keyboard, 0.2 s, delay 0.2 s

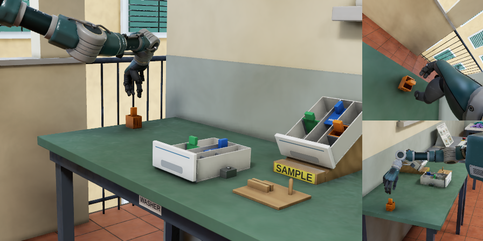R -167 261 1764, 11 99 8, -56 0 83, 45, tips 15 17 124, 24 77 125, 7 77 126, -10 40 66, -21 39 60. Base. Camera 395, 0 20 98, 100 -2 0

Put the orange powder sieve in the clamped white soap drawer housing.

> a2 f8 w1
